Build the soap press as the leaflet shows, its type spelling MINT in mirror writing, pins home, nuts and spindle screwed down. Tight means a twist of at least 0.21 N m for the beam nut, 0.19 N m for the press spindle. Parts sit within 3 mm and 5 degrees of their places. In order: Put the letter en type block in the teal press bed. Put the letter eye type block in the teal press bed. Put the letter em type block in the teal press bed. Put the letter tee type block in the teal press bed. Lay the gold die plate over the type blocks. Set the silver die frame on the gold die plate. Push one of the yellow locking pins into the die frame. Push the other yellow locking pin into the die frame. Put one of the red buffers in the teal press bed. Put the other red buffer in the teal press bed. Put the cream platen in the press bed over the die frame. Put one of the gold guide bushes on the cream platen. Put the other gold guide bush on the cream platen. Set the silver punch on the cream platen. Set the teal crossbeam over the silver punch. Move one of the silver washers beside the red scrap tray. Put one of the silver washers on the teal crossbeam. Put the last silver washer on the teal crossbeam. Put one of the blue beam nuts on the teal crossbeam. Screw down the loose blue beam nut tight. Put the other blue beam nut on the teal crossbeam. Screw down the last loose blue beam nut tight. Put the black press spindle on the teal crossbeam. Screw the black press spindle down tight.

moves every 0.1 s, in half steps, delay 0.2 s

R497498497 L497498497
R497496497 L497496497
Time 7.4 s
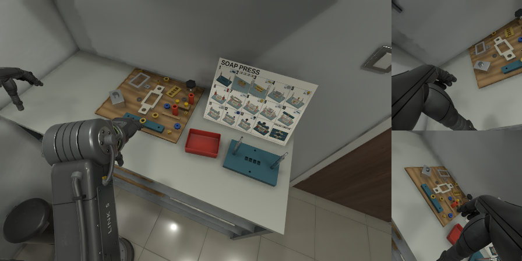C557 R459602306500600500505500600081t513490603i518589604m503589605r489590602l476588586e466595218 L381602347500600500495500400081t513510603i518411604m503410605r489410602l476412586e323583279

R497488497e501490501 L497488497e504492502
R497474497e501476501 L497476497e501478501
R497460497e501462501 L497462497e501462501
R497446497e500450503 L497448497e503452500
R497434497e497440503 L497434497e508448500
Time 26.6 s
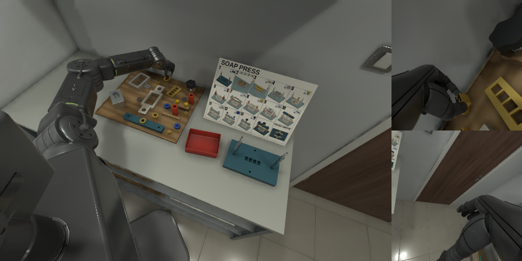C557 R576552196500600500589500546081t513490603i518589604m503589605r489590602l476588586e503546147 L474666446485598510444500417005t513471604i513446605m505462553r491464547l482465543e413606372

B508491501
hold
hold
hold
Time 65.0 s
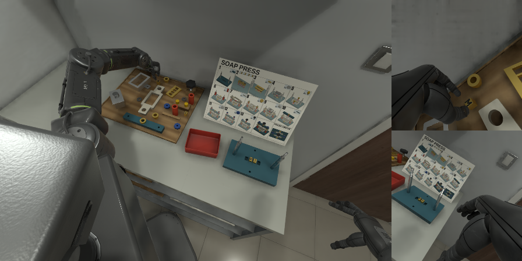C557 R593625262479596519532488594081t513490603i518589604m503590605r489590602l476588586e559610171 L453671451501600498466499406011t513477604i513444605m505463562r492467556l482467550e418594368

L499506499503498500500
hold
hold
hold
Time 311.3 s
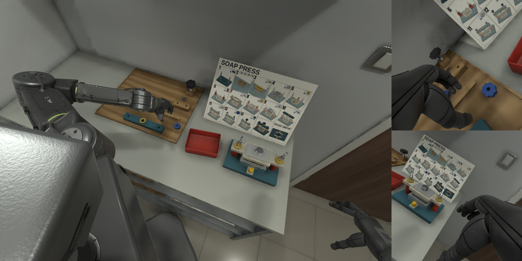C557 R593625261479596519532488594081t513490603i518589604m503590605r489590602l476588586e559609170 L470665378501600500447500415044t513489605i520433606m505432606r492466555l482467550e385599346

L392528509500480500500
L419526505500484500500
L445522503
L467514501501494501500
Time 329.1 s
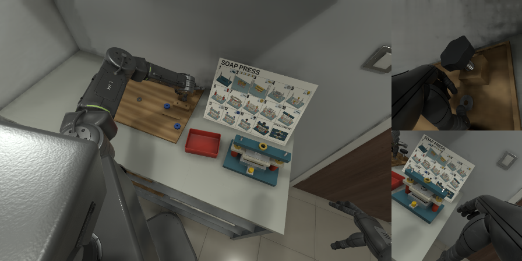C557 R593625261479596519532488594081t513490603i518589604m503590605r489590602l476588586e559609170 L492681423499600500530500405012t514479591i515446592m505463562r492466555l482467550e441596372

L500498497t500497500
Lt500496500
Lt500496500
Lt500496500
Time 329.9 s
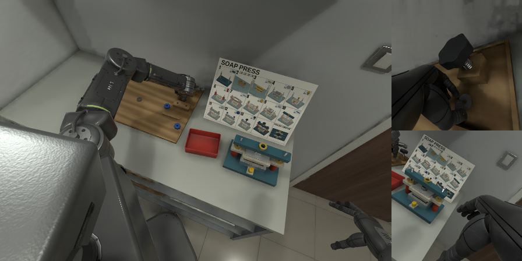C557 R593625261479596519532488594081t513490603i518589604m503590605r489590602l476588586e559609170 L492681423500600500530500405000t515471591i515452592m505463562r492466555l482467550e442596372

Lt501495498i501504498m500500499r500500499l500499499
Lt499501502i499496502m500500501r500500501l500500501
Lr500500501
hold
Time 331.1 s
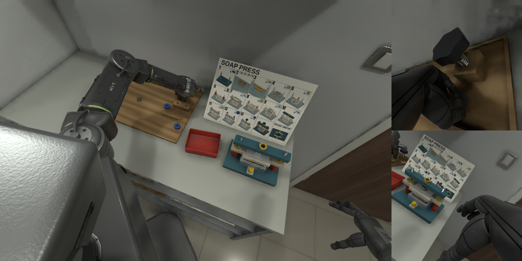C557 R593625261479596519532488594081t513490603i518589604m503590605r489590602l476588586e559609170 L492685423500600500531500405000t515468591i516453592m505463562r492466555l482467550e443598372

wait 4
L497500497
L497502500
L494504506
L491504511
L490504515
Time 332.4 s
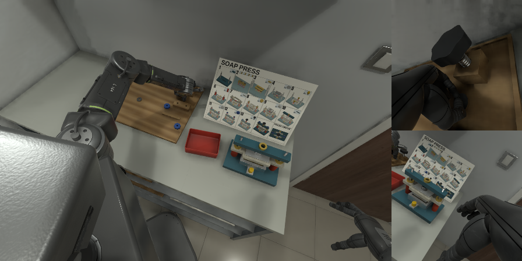C557 R593625261479596519532488594081t513490603i518589604m503590605r489590602l476588586e559609170 L491685425500600500531500405000t515468590i516454591m505463562r492466555l482467550e443598372

hold
Lt500501500i499497502
hold
hold
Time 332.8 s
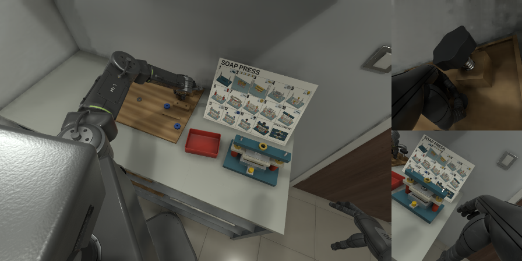C557 R593625261479596519532488594081t513490603i518589604m503590605r489590602l476588586e559609170 L490685427500600500531500405000t515468591i516453591m505463562r492466555l482467550e443599372

L499484499500498500500t500504500i499493502
L497470497500496500500t500511500i498486502
L496464493500490500500t499515500i497480500
L495468486500486500500t499512501i498487499
L496484484t499508501i500495499
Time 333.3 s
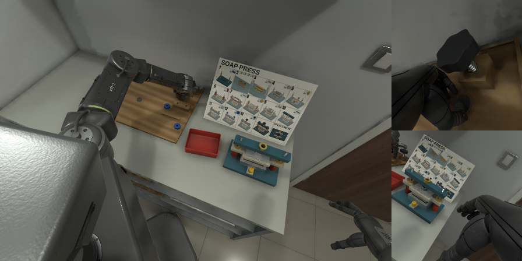C557 R593625261479596519532488594081t513490603i518589604m503590605r489590602l476588586e559609170 L490683427500600500532500405010t514476590i514443593m505463562r492466555l482467550e443598372

L498502486500492500500t499503500
hold
L499508496
hold
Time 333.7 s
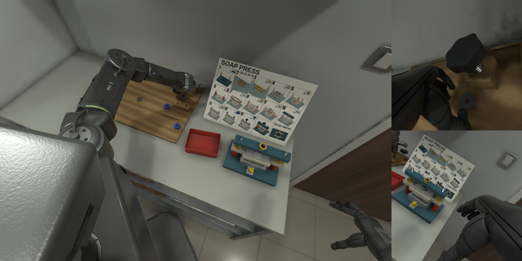C557 R593625261479596519532488594081t513490603i518589604m503590605r489590602l476588586e559609170 L489681425500600500538500407024t513485591i514435592m505463562r492466555l482467550e441597372

hold
hold
L503506500
L507516502
L507522502
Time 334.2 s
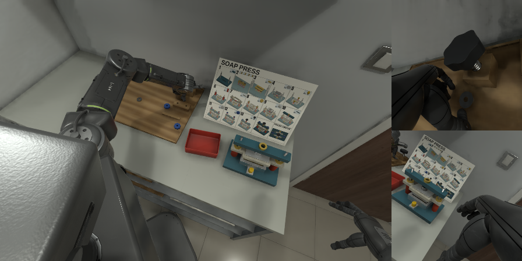C557 R593625261479596519532488594081t513490603i518589604m503590605r489590602l476588586e559609170 L489682425500600500538500408024t513485591i514435592m505463562r492466555l482467550e442597372

L506522500
hold
hold
hold
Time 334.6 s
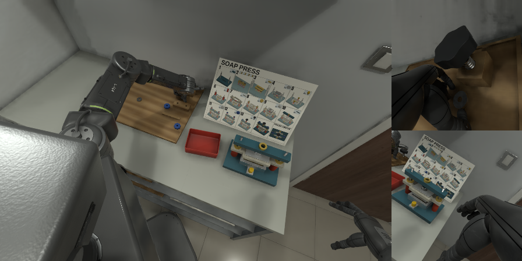C557 R593625261479596519532488594081t513490603i518589604m503590605r489590602l476588586e559609170 L491685426500600500538500408024t513485591i514435592m505463562r492466555l482467550e444599372

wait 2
L499500499
Lt501497500i500503500
L499500499t502492500i501509500
Lt501492500i500505500
Lt500498499i500502499m500500499r500500499l500500499
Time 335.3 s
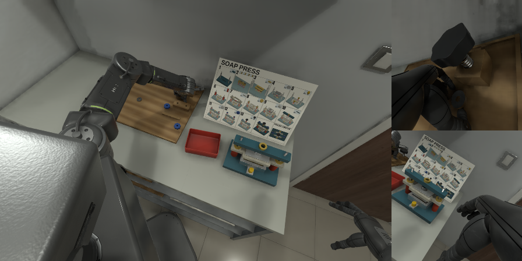C557 R593625261479596519532488594081t513490603i518589604m503590605r489590602l476588586e559609170 L491686426500600500538500408023t513485591i514436592m505463562r492466555l482467550e445599371

Lt499498499i500502499m500500497r500500497l501500498
Lt500499499
L499500499t500498499i500503499m500500497l501500498
Lt501497499i501504499m500500497r500500498l500500498
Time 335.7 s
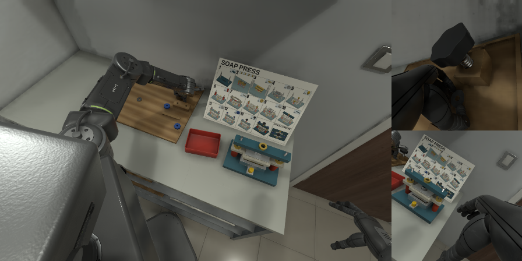C557 R593625261479596519532488594081t513490603i518589604m503590605r489590602l476588586e559609170 L491686426500600500538500408014t514479590i514441591m505463561r492466554l482467549e445600371

L499502499r500500498l500500498
Lm500500497r500500498l500500498
Lt500496499r500500498
Ll500499498
Lm500499499r500499498
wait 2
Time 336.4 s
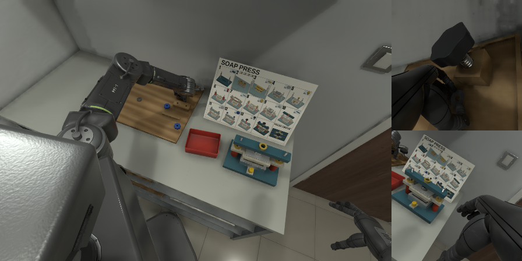C557 R593625261479596519532488594081t513490603i518589604m503590605r489590602l476588586e559609170 L491686426500600500538500408013t514478590i515442591m505463555r492466550l482467545e445600371

hold
L499488499
L499474499
L500446494500504500500
L506420486501508499500
L516400465501516499500
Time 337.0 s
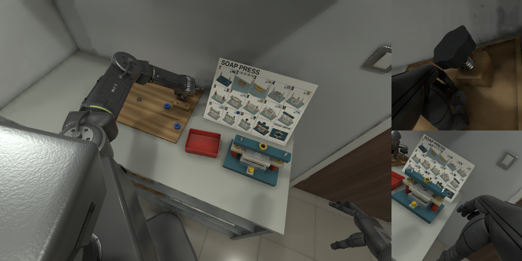C557 R593625261479596519532488594081t513490603i518589604m503590605r489590602l476588586e559609170 L491685426500600500538500408013t514478590i515443591m505462554r492465548l482466544e445599371

L533392441502524496500
L550402416502534496500
L565418400500540494500
L576438389500544494500t501497500i500503500r500499500l500499500e490480501
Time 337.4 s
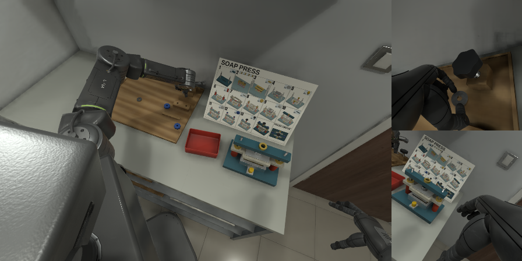C557 R593625261479596519532488594081t513490603i518589604m503590605r489590602l476588586e559609170 L494670420501600501530500405012t514477590i515443591m505462554r492465548l482466544e437594372

L583452385499544493500i500502500e507484502
L484510518500492500500t500502501i499499501m500501508r500501507l500501506
Lt500500501i500501500m500501507r500501506l500502505
Lt500498499i500503499m500500502r500500502l500501502
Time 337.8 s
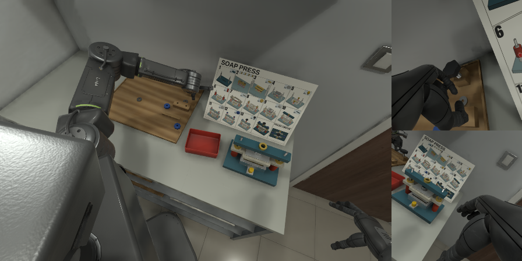C557 R593625261479596519532488594081t513490603i518589604m503590605r489590602l476588586e559609170 L505660404504600501508500400006t515474589i515447590m505462555r492465549l482465544e433591371

Lt500497499m500500497r500500498l501500498
Lt500497499i500503499
L497492500501500501500t500502502i500498502m500500502r500500502l500500501
L497472497501506501500m500499503l500500503
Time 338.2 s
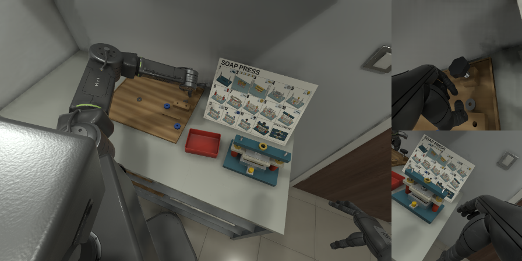C557 R593625262479596519532489594081t513490603i518589604m503590605r489590602l476588586e559609170 L499664413503600501519500402004t515472589i515449590m505463558r492466552l482467547e433592371

L499448499500514503500m500499503
L499422501500528503500t500501500m500500503r500500502
L498410504500538503500
L497412506500546503500
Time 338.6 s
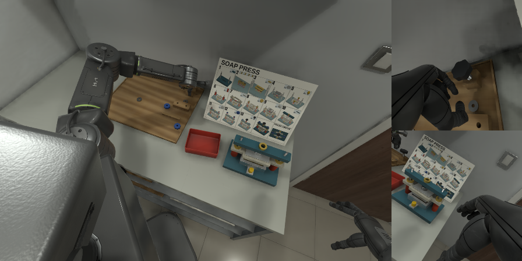C557 R593625261479596519532488594081t513490603i518589604m503590605r489590602l476588586e559609170 L499660413502600501516500401007t515474591i515447592m505463561r492466554l482467549e431592371

L498424507501550504500
L497440508500552506500
L498454510501552504500
L497466511501552504500
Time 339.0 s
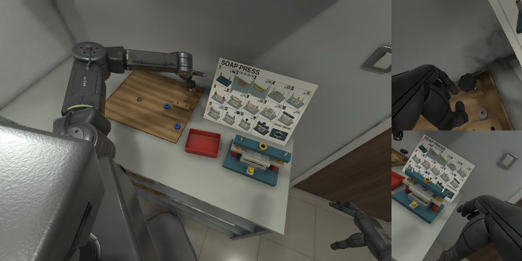C557 R593625261479596519532488594081t513490603i518589604m503590605r489590602l476588586e559609170 L499647414500600501491501400007t515474590i515447592m505463563r492466555l482467550e424590370

L497474511501552504500
L497480511501552504500
L497484511503550503500t500496500i500504500
L495488513503550503500t500495500i500505500
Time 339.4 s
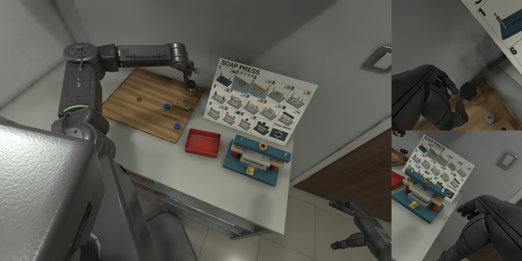C557 R593625261479596519532488594081t513490603i518589604m503590605r489590602l476588586e559609170 L498642416498600501464500407007t515474590i515447592m505463563r492466555l482467550e419590368

L497492514503552503500i500505500
L497494514503552503500t500497500
L500496514504552502500t500501499i500502498m500500499
L500498514504552502500t500502500i500501500m499500500
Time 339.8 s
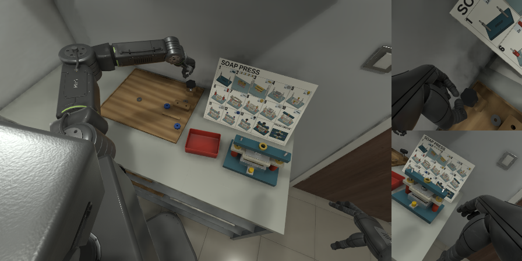C557 R593625261479596519532488594081t513490603i518589604m503590605r489590602l476588586e559609170 L498640418496600503440500420000t515470590i515452592m505463563r492466555l482467550e417590367

L498500513504552502500t500501500i500501500
L500500511506552503500t500497499i500503499m500500499r500500499l500500499
L500500511506552503500t500499500i500499500r500501500l500500499
L500502511506552503500t500499500i500499500m500500501l500500501
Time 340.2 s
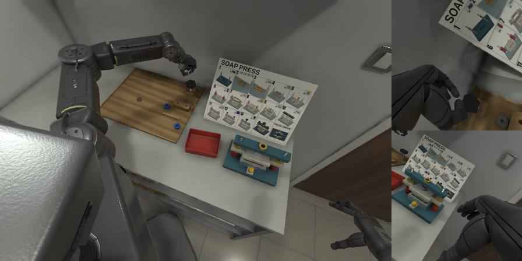C557 R593625261479596519532488594081t513490603i518589604m503590605r489590602l476588586e559609170 L498640421496600506420500440000t515471590i515453592m505463562r492466555l482467550e416590367

L500504511504552502500m500500501l500500501
L498506510506552500500
L498506507506552500500
L496508504506552500500t500499500
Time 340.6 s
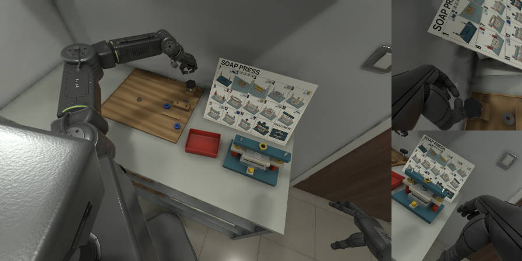C557 R593625261479596519532488594081t513490603i518589604m503590605r489590602l476588586e559609170 L498641423496600509406500465000t515469590i516453592m505464562r492467556l482467550e418590368

L494508503506552500500
L492510500506552500500
L489512497507552499500
L486516494507552499500
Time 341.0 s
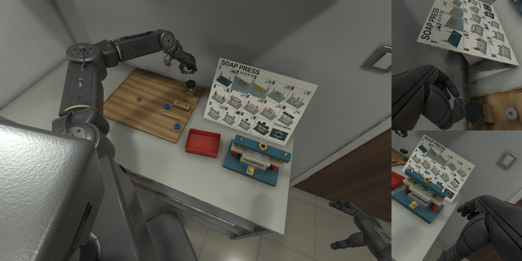C557 R593625261479596519532488594081t513490603i518589604m503590605r489590602l476588586e559609170 L498643424499599512400500492000t515469590i516453592m505464562r492467556l482467550e421591369

L483526491507552499500
L483538488504552499500e522504506
L483554485504552499500e530506508
L483574485506552497500
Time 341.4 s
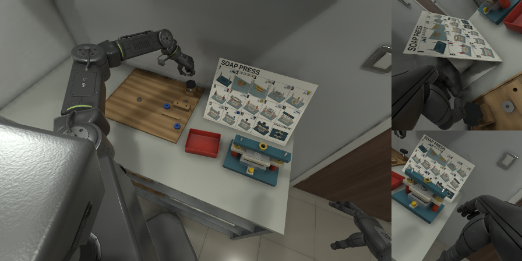C557 R593625261479596519532488594081t513490603i518589604m503590605r489590602l476588586e559609170 L496646424504599516402500520000t515468590i516453592m505464562r492467556l482467550e423591369

L485596487506550497500
L486614488506548497500
L489622491506546497500
L490616493504538499500
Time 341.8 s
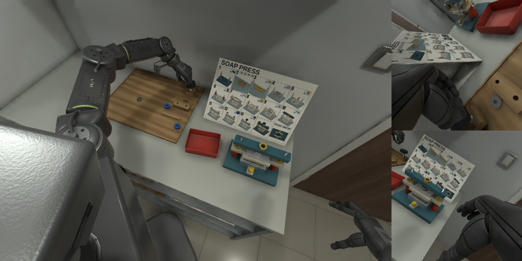C557 R593625261479596519532488594081t513490603i518589604m503590605r489590602l476588586e559609170 L494658422509598516411501546000t515468590i516453592m505464562r492467556l482467550e428593371

L493602496504530499500e575578495
L496578496503522500500e567572489
L494556494501514499500
L496532493
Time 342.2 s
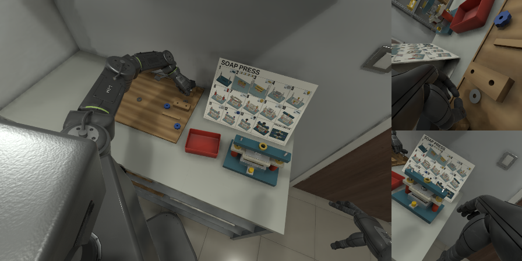C557 R593625261479596519532488594081t513490603i518589604m503590605r489590602l476588586e559609170 L493676422514598516422501563000t515468590i516453592m505464562r492467556l482467550e439603371

L497516494
hold
hold
hold
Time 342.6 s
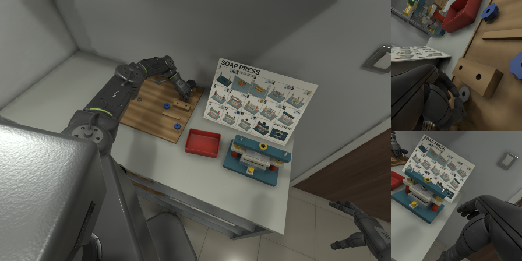C557 R593625261479596519532488594081t513490603i518589604m503590605r489590602l476588586e559609170 L493681421515598515425501567000t515468590i516452592m505464562r492467556l482467550e445610370

hold
L504504490501502501500
L512512483
L513518482501502501500
L512520486501502501500
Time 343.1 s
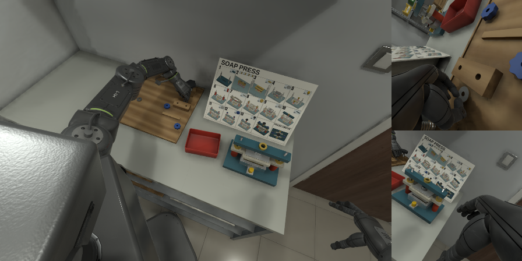C557 R593625261479596519532488594081t513490603i518589604m503590605r489590602l476588586e559609170 L493682421515598515425501567000t515468590i516453592m505464562r492467556l482467550e445610369

L506514492
L503508494
hold
hold
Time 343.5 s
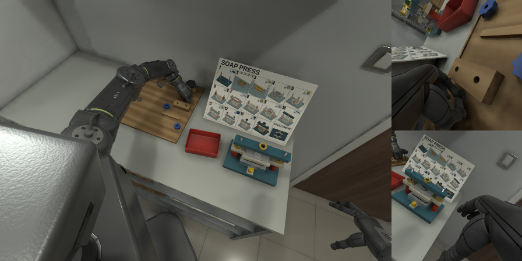C557 R593625261479596519532488594081t513490603i518589604m503590605r489590602l476588586e559609170 L495685419514598516426500568000t515468590i516452592m505464562r492467556l482467550e446611369

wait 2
L499500499i500499501
L494502500
L487502504i499499502
L481502509
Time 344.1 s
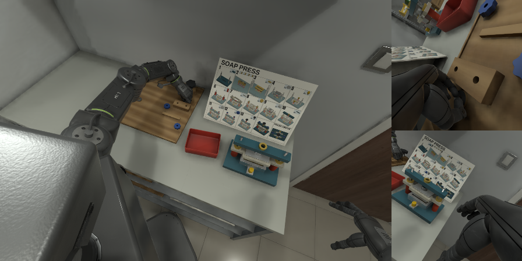C557 R593625261479596519532488594081t513490603i518589604m503590605r489590602l476588586e559609170 L495685419514598516426500568000t515468590i516453591m505464562r492467556l482467550e446611369

L477502511
L474502514
L474502514
L474502511
